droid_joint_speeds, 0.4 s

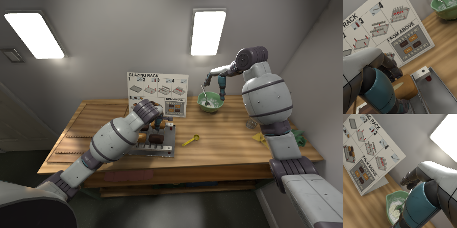R joints 50 22 -23 99 43 -91 -3, 741 -122 280, 0 0 -100, 82 57 0, 119, tips 21 -14 152, 30 130 154, 6 130 155. L joints 25 33 -30 122 12 -91 45, 578 171 115, 0 1 -100, -99 -11 0, 39, tips 21 -27 153, 34 -87 155, 9 -87 154. Torso joints 566. Base. Camera 110 13 726, 67 12 -73, 17 -99 0

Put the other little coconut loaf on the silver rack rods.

[0.00, 0.00, 0.00, 0.00, 0.00, 0.00, 0.00, 0.00, 0.000, 0.000, 0.000, 0.000, 0.000, 0.000, 0.000, 0.000, 0.000, -0.04, 0.00, -0.02, -0.05, -0.04, 0.08, 0.00, 0.79, 0.000, 0.000, 0.000, 0.000, 0.000, 0.000, 0.000, 0.000, 0.000, 0.000, 0.000, 0.000, 0.000]
